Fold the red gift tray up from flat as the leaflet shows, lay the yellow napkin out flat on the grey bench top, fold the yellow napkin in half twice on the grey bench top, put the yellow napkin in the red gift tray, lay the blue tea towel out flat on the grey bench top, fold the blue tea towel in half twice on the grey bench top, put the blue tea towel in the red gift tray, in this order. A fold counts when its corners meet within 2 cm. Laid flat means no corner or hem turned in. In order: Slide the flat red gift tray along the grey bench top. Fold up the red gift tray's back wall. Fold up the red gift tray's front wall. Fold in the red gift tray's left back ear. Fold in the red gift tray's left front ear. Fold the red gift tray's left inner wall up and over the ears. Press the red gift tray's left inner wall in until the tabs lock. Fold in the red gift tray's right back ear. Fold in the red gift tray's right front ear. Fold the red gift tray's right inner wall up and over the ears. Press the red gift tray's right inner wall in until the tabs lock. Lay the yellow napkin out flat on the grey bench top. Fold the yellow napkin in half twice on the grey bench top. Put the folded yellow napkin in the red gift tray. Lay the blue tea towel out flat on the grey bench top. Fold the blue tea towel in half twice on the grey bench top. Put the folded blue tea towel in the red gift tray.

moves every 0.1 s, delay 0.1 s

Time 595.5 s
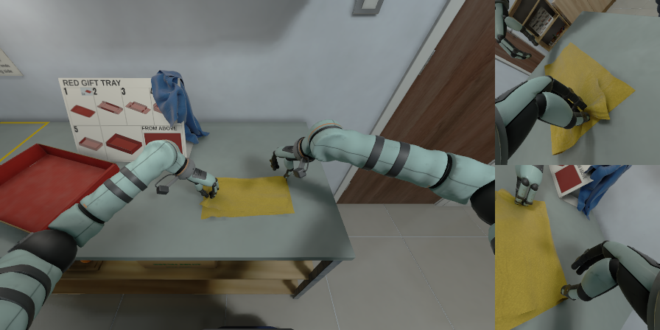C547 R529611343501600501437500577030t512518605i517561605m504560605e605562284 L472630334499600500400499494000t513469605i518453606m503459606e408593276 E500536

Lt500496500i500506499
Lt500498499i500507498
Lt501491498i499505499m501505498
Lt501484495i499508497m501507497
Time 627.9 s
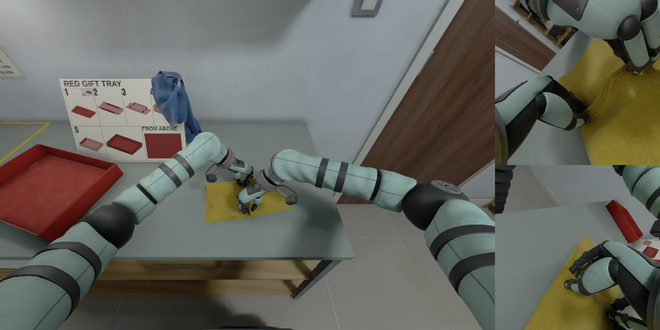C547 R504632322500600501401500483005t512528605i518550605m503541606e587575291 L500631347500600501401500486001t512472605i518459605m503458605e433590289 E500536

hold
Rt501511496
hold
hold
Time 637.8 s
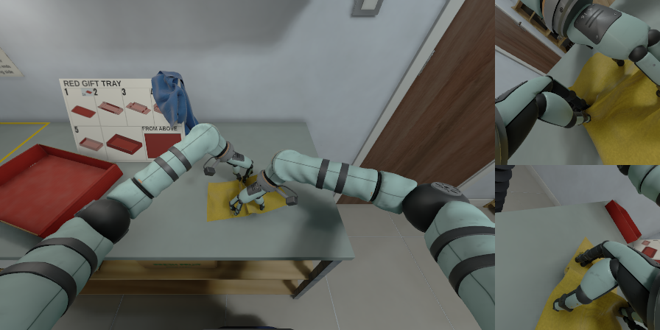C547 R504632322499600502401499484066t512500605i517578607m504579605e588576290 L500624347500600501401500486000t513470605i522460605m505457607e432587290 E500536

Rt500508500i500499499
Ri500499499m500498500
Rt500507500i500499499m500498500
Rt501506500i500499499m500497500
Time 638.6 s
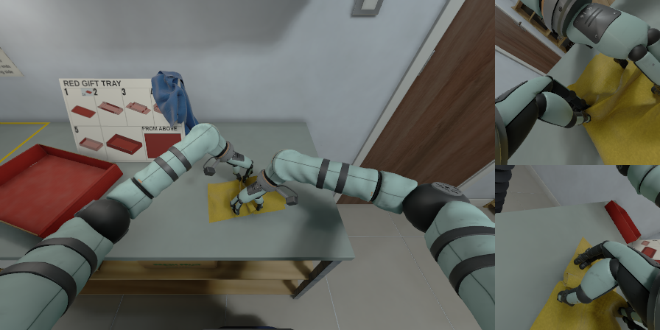C547 R504632322498600502401499484052t513509605i517573606m504573605e588576290 L500624347500600501401500486000t513470605i522460605m505457607e432587290 E500536

Rt501508499i500496499m500496499
Rt501508499i500495500m500495500
Rt501509499i500495500m500494500
R499501499t500508499i500494499m500494500
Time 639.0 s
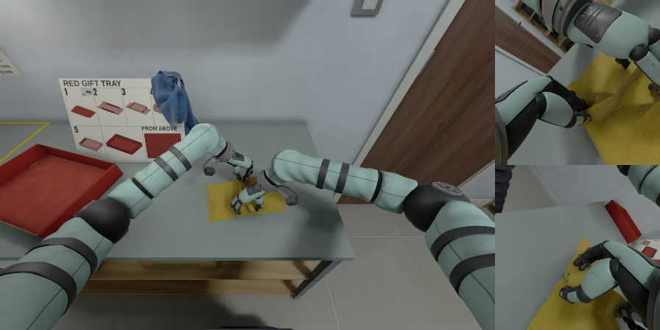C547 R504632322499600502401499484040t513515604i517568606m504568605e588576290 L500624347500600501401500486000t513470605i522460605m505457607e432587289 E500536

Rt500508499i500494499m500494500
R500501499t500507499i500493499m500494500
Rt500506499i500495500m500495500
R500501499t500506499i500495499m500495499
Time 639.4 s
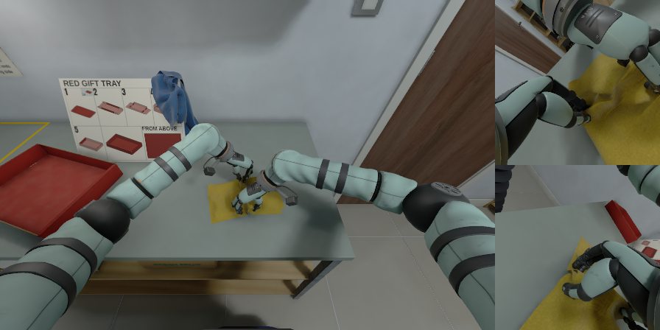C547 R504632322498600501401499484026t513523603i517561605m504561605e588576290 L500624347500600501401500486000t513470605i522460605m505457607e432587289 E500536

Rt500505499i500496499
R500502499t500505500i500496500m500496500
hold
Rt500503500i500497500m500497500
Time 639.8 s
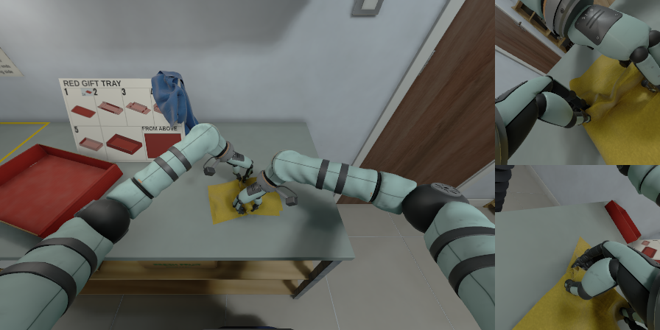C547 R504632322498600501401498484017t513528603i517558604m504557604e587576290 L500624347500600501401500486000t513470605i522460605m505457607e432587289 E500536

Rt500503500i500496500m500497500
Rt500504499i500495499m500496500
R501501499500501499500
Rt500504499i500496499m500497500
hold
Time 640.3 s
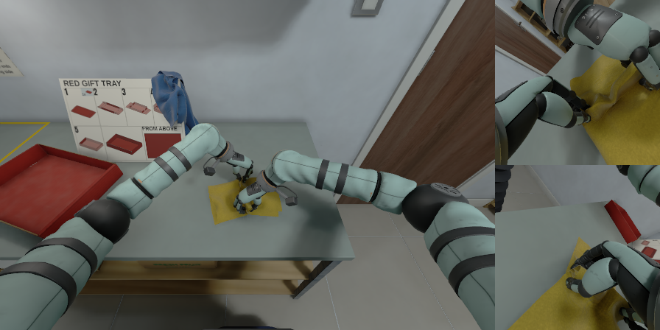C547 R504632322499600501401499485009t513532602i517554604m504552604e588576290 L500624347500600501401500486000t513470605i522460605m505457607e432587289 E500536

hold
Rt500502500i500498500m500499500
hold
Ri500498500m500499500
Rt500502500i500497500m500498500
Rt501505498i500495499m500497499
R501501499500499499500t501511496i500491498m500495499
R501501499500498499500t502513495i500490497m500495499
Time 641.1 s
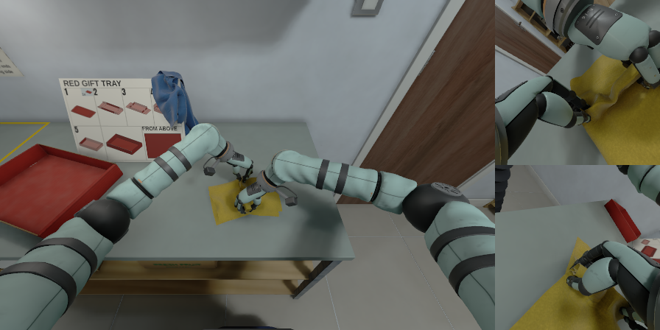C547 R504632322499600501401499484003t513535602i517550604m504549604e587576290 L500624347500600501401500486000t513470605i522460605m505457607e432587289 E500536

hold
R500500499i500492497m500495498
Rt501513495m500495498
R500499499i500491497m500495498
hold
Rm500494498
hold
Rt501513494
Rt501514494
hold
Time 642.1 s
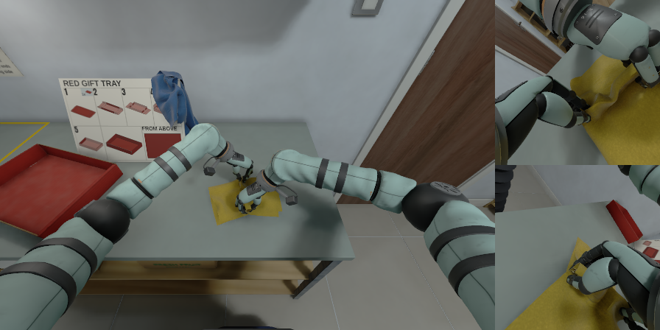C547 R504632322499600501401500483000t514535603i518549604m503548604e587576290 L500624347500600501401500486000t513470605i522460605m505457607e431587289 E500536

L500498499
R500495498i499490497 L500494499
R500489498 L501490498499500499500
R500483498i499490496m501494498 L502485498
R501480498m501493498 L503481499500499500500
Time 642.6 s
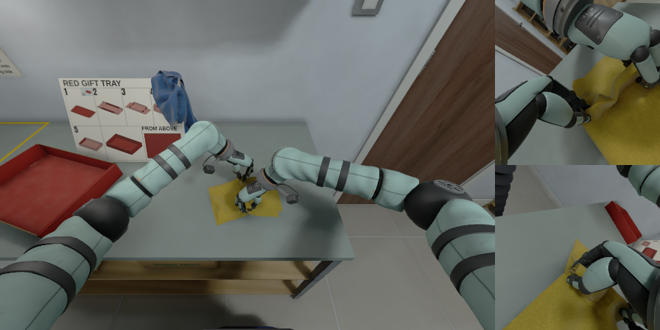C547 R504628321499600501401500483000t513535603i517548605m503548604e588573290 L501621346500600500401500486000t513470605i522460605m505457607e431586290 E500536

R503479499t502515494 L504480499
R504479500 L505480499
R505478501i500490496 L506479500
R506478500 L506480500
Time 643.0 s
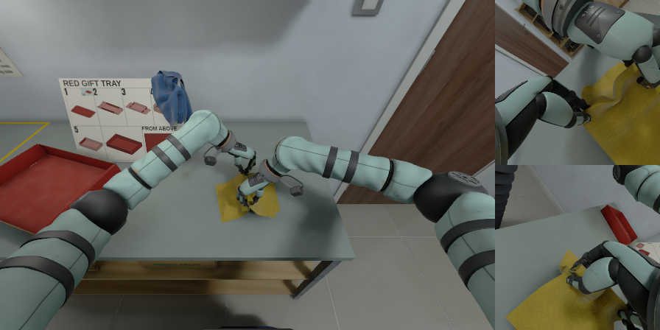C547 R506619322499600501401500483000t513535603i517548604m504547605e590568291 L503612347500600500401500485000t513470605i522460605m505457607e432581292 E500536

R506479500t502516493 L506481500
R506479499 L507482500
R507479499 L508483500
R508480500 L509484500
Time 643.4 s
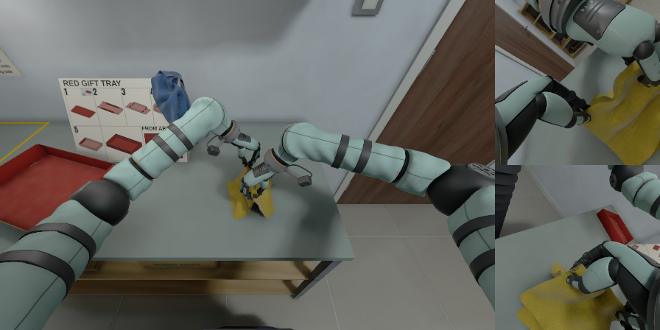C547 R509610322499600502401500483000t514535603i517548604m504547605e594563291 L506605347500600500401500485000t513470605i522460605m505457607e434577294 E500536

R510482501499500500500 L510483500
R512483502 L511483500
R514483502 L512484500
R514483501 L512485500
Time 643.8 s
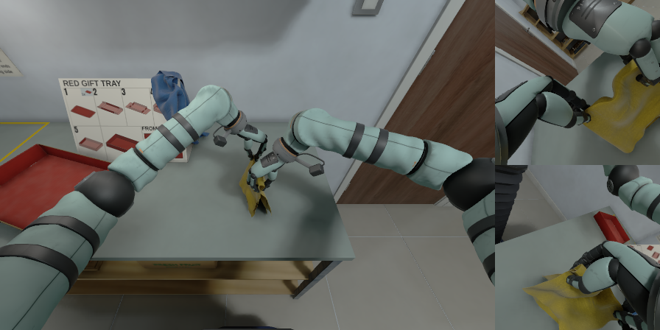C547 R514603323499600501401499483000t513535603i517548604m504547605e597559289 L511598348500600500401500485000t513470605i522460605m505457607e438572296 E500536

R511486500 L509488500
R508490500 L506491500
L503495499
hold
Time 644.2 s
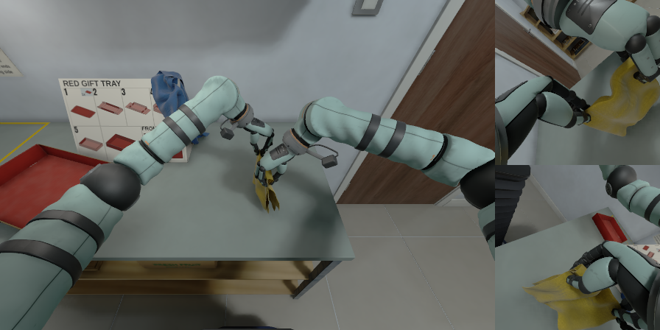C547 R518599323499600501401499483000t513535603i517548604m504547605e600557288 L514595348500600500401500485000t513470605i522460605m505457607e441570297 E500536

L499498499
hold
hold
hold
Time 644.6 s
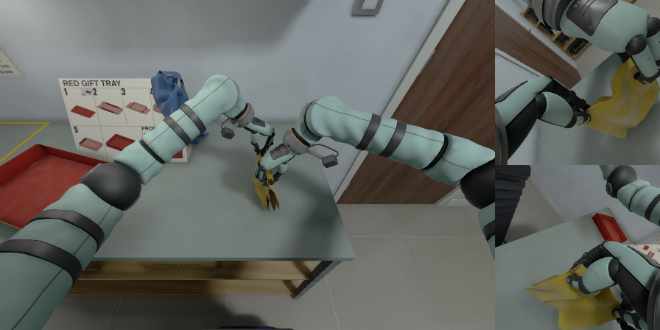C547 R518599323499600501401499483000t513535603i517548604m504547605e600557288 L514595348500600500401500485000t513470605i522460605m505457607e441570297 E500536

hold
hold
hold
hold
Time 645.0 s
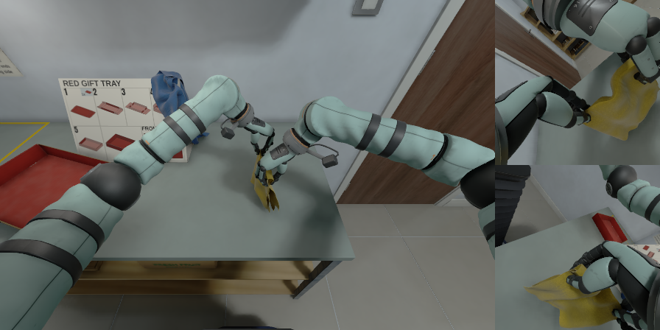C547 R518599323499600501401499483000t513535603i517548604m504547605e600557288 L514595348500600500401500485000t513470605i522460605m505457607e441570297 E500536

hold
hold
hold
hold
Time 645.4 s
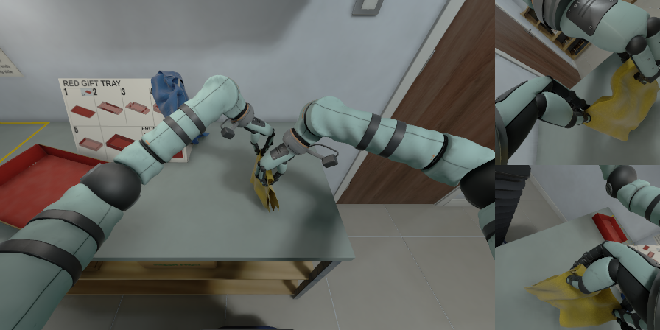C547 R518599323499600501401499483000t513535603i517548604m504547605e600557288 L514595348500600500401500485000t513470605i522460605m505457607e441570297 E500536

hold
hold
R496500497 L496502499
R491503496501500500500 L491505499500501499500
R487507496501501499500 L486509498
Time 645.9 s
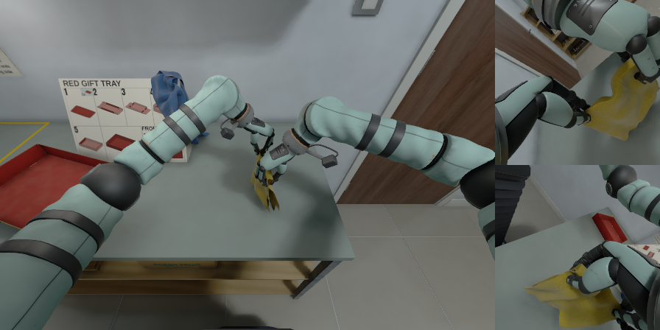C547 R517600323499600501401499483000t513535603i517548604m504547605e599557289 L513596349500600500401500485000t513470605i522460605m505457607e440571297 E500536

R485510496501501498500 L483512497501500498500
R483511496501500497500 L482513497501500497500
R483512496501500497500 L482514497500500496500
R484512496501500497500 L481514497500500496500
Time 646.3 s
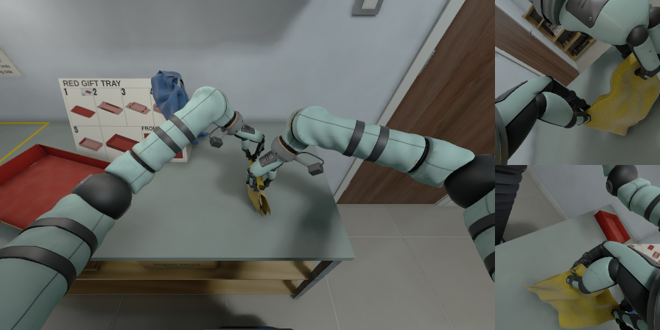C547 R510605322503600502401503484000t513535603i517548604m504547605e593559291 L506602348504600501401504486000t513470605i522460605m505457607e433577294 E500536

R484512496501500497500 L482513496501500497500
R484513495501500497500 L482514496501500497500
R484513495501500497500 L483514496500500497500
R484513496501500496500 L483514496500500496500
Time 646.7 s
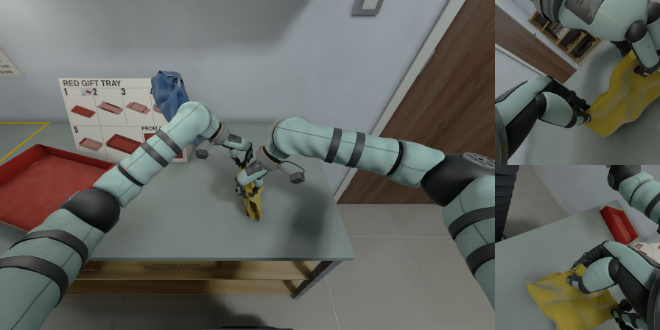C547 R504611320508600503402508484000t513535603i517548604m504547605e586562294 L499609347509600502401509486000t513470605i522460605m505457607e426584290 E500536

R484513497501500496500 L483514496500500496500
R484512497501500496500e481502506 L482514496500500497500
R484511497501500497500 L482513496501500497500
R485511496501500497500 L483513495501500496500
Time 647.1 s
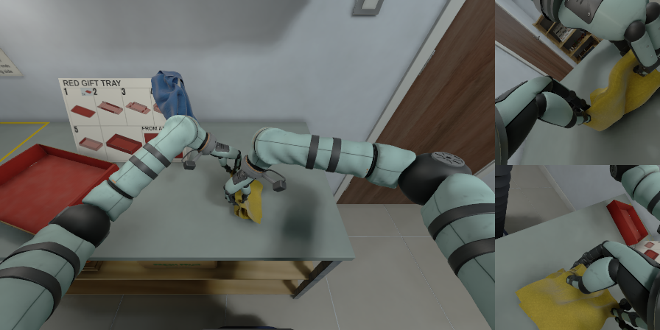C547 R497617319514599504402514484000t513535603i517548604m504547605e578562296 L491615345515599502402515486000t513470605i522460605m505457607e420589285 E500536

R485511496501500497500 L483512495501500496500
R484511496501500497500 L482512495500500497500
R484510496501500496500 L482511495500500497500
R484510496501500496500 L482511495501500497500
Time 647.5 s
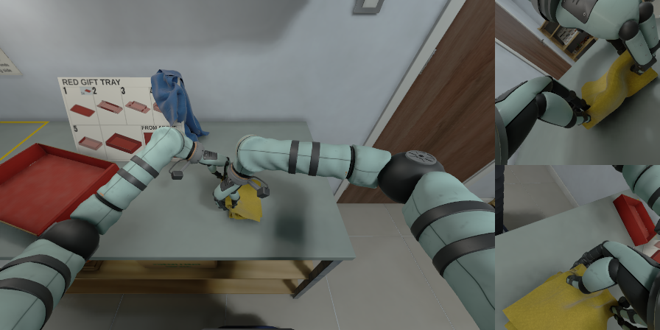C547 R491622318518598504403518484000t513535603i517548604m504547605e572564297 L484620344520598503403520486000t513470605i522460605m505457607e416593280 E500536

R483510496501500497500 L481511496501500497500
R482509496501500498500 L481511496500501497500
R482507497501500498500 L482510496
R486504497 L486507497500500499500
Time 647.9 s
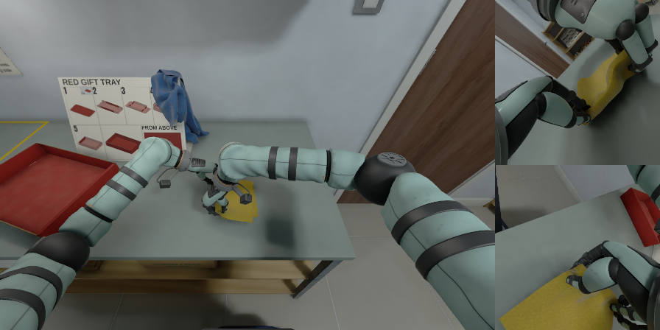C547 R482628317524597505404524484000t513535603i517548604m504547605e559566297 L475626343525597504404525487000t513470605i522460605m505457607e411597275 E500536

R491502497501500499500 L490504498
R496500498 L495501499
hold
hold
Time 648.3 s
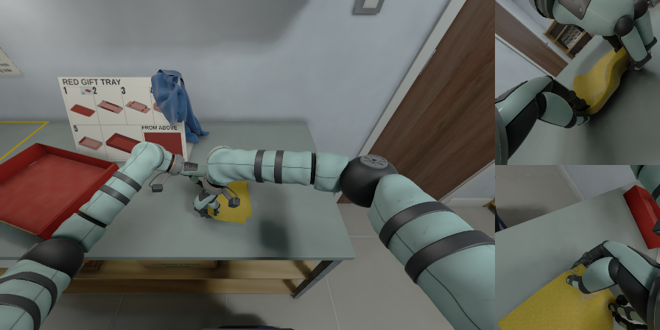C547 R478629317525597506405526484000t514535603i517548604m504547605e556566297 L471629342526597504404526487000t513470605i522460605m505457607e410597273 E500536

L501498499501500500500
hold
hold
hold
hold
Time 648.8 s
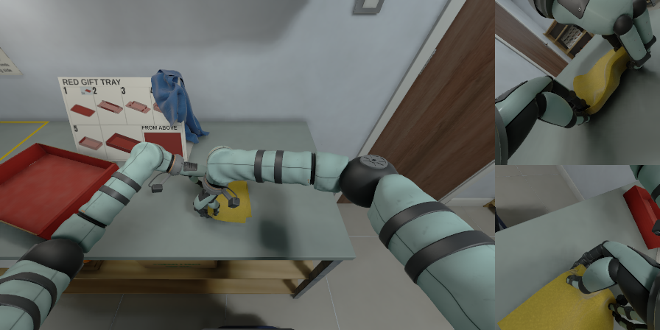C547 R478629317525597506405526484000t514535603i517548604m504547605e556566297 L471628342526596504404526487000t513470605i522460605m505457607e410598273 E500536

L502499499
L503498499
hold
hold
hold
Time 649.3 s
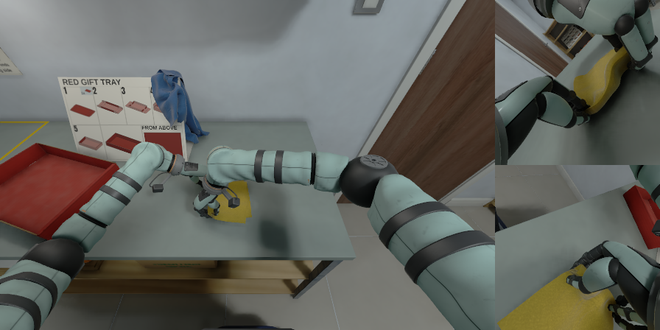C547 R478629317525597506405526484000t513535603i517548604m504547605e556566297 L472628342526596504404526487000t513470605i522460605m505457607e410598273 E500536

Rt501513495i500492497m500496498
Rt500499499i500503500m500506499
Rt499482501i501515501m500517500
Rt499476501i501519501
Rt499478502m500515501
Ri500508500
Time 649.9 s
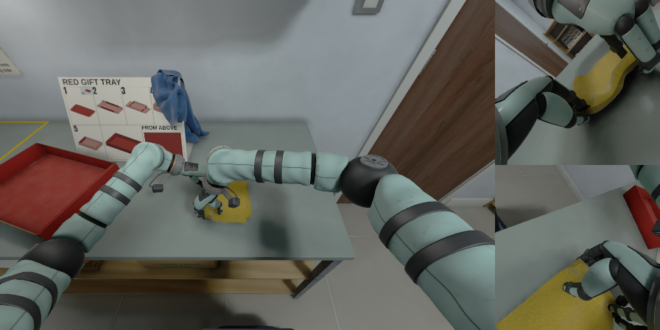C547 R478629317525597506405526484036t513515604i518565605m504563605e556566297 L472628342526596504404526487000t513470605i522460605m505457607e410598273 E500536

Rt500495500
Rt500499500
hold
hold
R502496498
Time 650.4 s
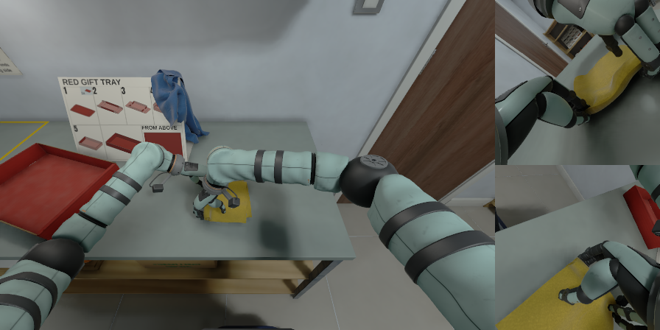C547 R478629317525597506405526484044t512511605i518568605m504567606e556566297 L472628342526596504404526487000t513470605i522460605m505457607e410598273 E500536

R502492495
R504487492500501502500 L502496498
R508484488499502504500 L504491498500501502500
R511483485499503506500 L507485497500504505500
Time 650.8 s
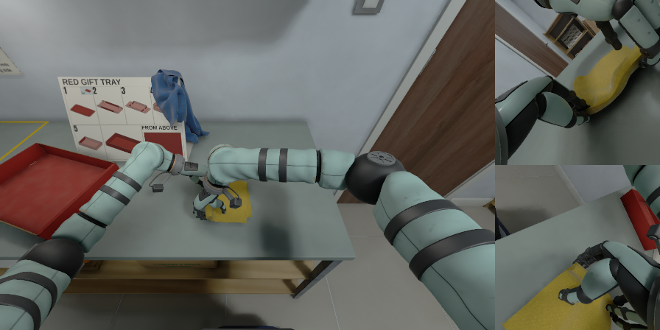C547 R480625314523597505404524485044t512511605i518568605m504567606e559564298 L472628342526597504404526487000t513470605i522460605m505457607e411598273 E500536

R512484484499504507500 L511479496500506508500
R512484485499504507500 L513476495500505508500
R513483486499504506500 L512476495499502506500
R512481488499503506500 L512476495499501505500
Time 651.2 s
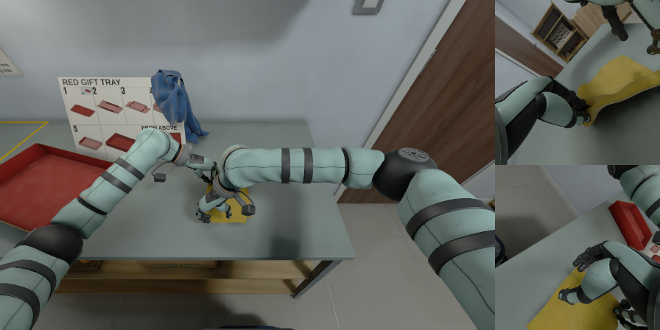C547 R484619308513599504401514490044t512511605i518568605m504567606e570562298 L476619341515599503401516494000t513470605i522460605m505457607e410592278 E500536

R511479491499501505500 L512476495499501505500
R511478493499500503500 L512476496499500505500
R510477495499500503500 L513476495499500504500
R510476497499500503500 L513475495499500504500
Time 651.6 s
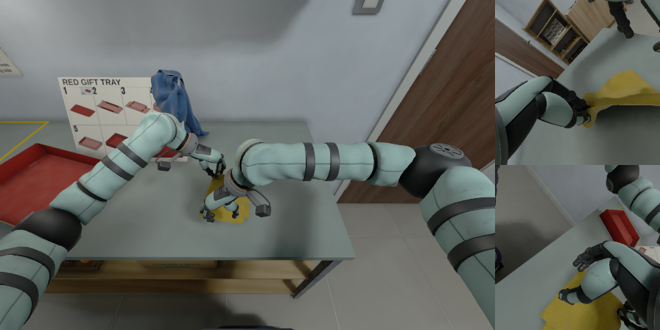C547 R489608304506600503400506492044t512511605i518568605m504567606e581558296 L481608339507600501400507494000t513470605i522460605m505457607e411584284 E500536

R511477497499500503500 L513475495499500504500
R510477497499500503500 L513475496499500504500
R509477496499500503500e512488496 L512475496500500504500
R508476496 L510475497500500503500
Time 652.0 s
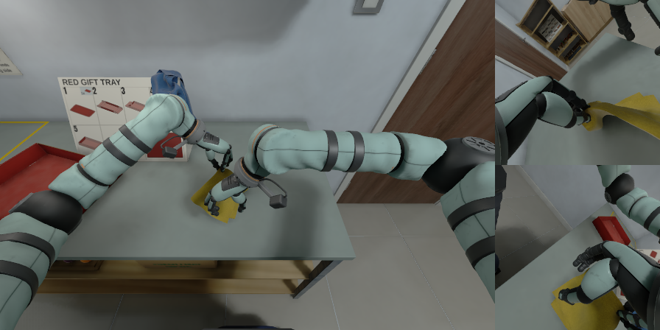C547 R493599303501600502400501493044t512511605i518568605m504567606e587553295 L486598337501600500400501494000t513470605i522460605m505457607e414576289 E500536

R507475497500500501500 L508475498
R505478498 L506475499
R503483499 L506474499e507489507
R502489500 L506477499
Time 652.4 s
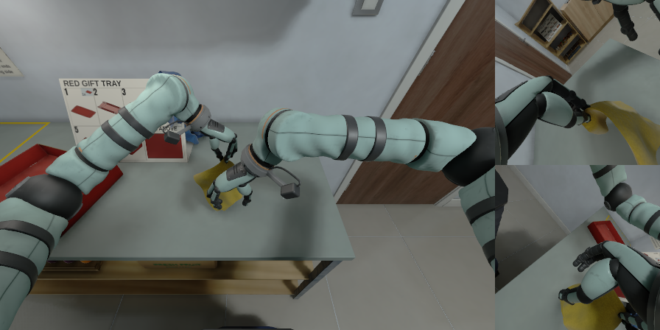C547 R495590303500600502400500493044t512511605i518568605m504567606e589548294 L490588337499600500400499494000t513470605i522460605m505457607e416569292 E500536

L505483499
R500497499 L503488499
hold
hold
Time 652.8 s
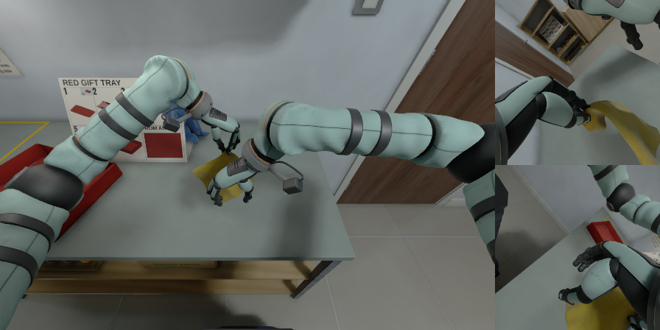C547 R495589303500600501400500493044t512511605i518568605m504567606e589547294 L491583337500600500400500494000t513470605i522460605m505457607e417566294 E500536

hold
hold
hold
L499498499
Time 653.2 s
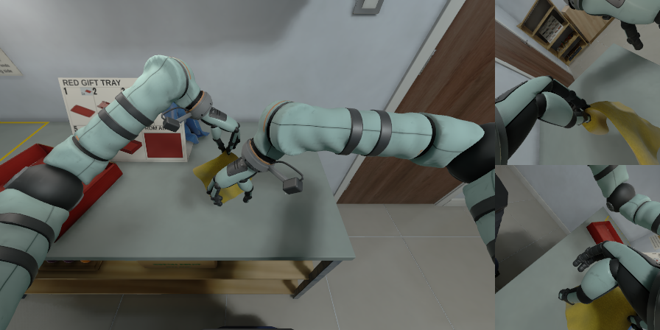C547 R495589303500600501400500493044t512511605i518568605m504567606e589547294 L491583337500600500400500494000t513470605i522460605m505457607e418566293 E500536

hold
hold
hold
R500499499
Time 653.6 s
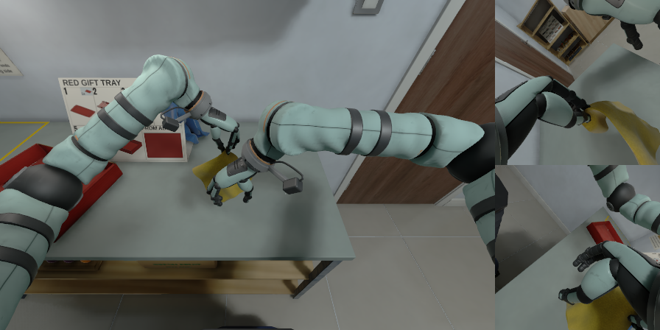C547 R495589303500600501400500493044t512511605i518568605m504567606e589547294 L491583337500600500400500494000t513470605i522460605m505457607e417566293 E500536

hold
hold
hold
hold
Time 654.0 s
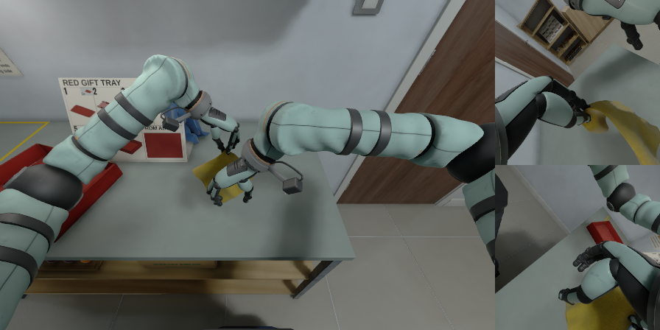C547 R495589303500600501400500493044t512511605i518568605m504567606e589547294 L491583337500600500400500494000t513470605i522460605m505457607e417566293 E500536

hold
hold
hold
R506499499500502500500
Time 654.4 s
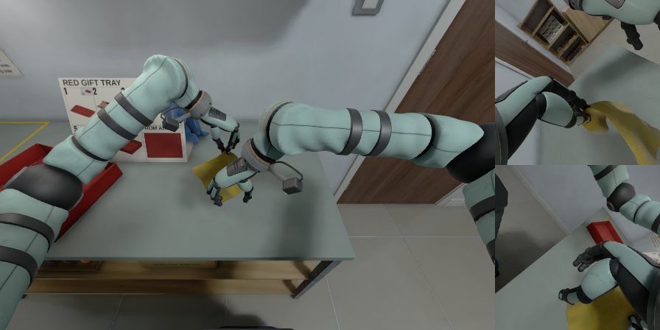C547 R495589303500600501400500493044t512511605i518568605m504567606e589547294 L491583337500600500400500494000t513470605i522460605m505457607e417566293 E500536

R514500500500505500500
R523502501500508501500
R529503502500511500500
R531503502500512500500
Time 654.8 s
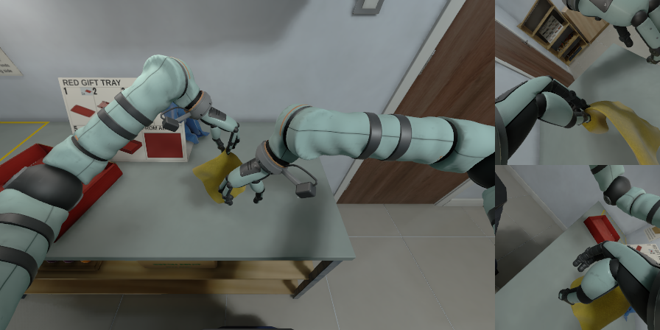C547 R504590304500600502400500504044t512511605i518568605m504567606e599546289 L491583337500600500400500494000t513470605i522460605m505457607e417566293 E500536

R530503503500511500500
R530503504500511500500
R530504504500512500500
R528506506500513499500
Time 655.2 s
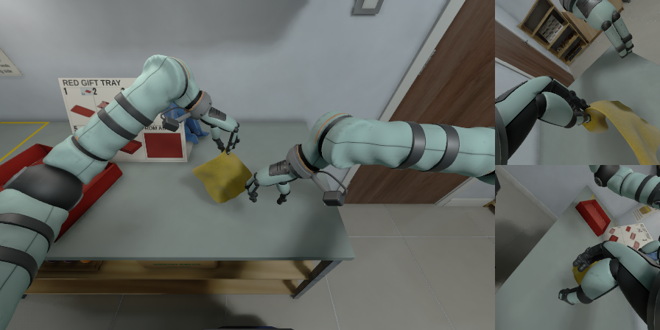C547 R518592306499600502403499522044t512511605i518568605m504567606e611546281 L491583337500600500400500494000t513470605i522460605m505457607e417566293 E500536

R525509508499513499500
R523513511499513500500
R521515512500514500500
R521515513501514499500
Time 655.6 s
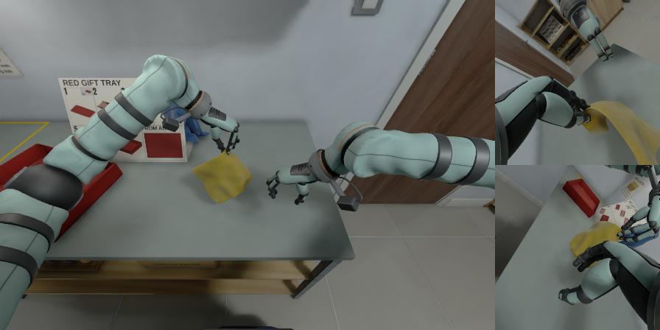C547 R528598310500600501409499542044t512511605i518568605m504567606e617547274 L490583337500600500400500494000t513470605i522460605m505457607e417566293 E500536

R520515513501513499500
R516513510500511500500
R512509506500508500500
R506503502500504499500
